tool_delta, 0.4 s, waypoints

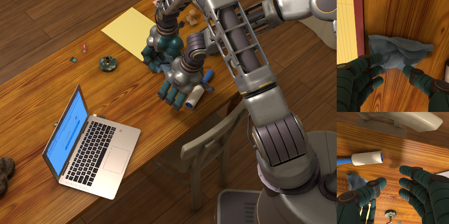R 67 1557 1088, -17 98 12, -58 0 -82, 34, tips 0 -32 232, 37 30 234, 0 30 235, -37 30 235. L 17 1631 1289, -2 100 1, 80 2 -60, 56, tips 0 43 232, 37 -40 235, 0 -41 235, -37 -41 234. Camera 1679, 2 84 54, 100 -2 0

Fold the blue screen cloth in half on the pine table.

R500500500500500500499t500500500i500500500m500500500r500500500 L500500523500500499501t500500500i500500500m500500500r500500500
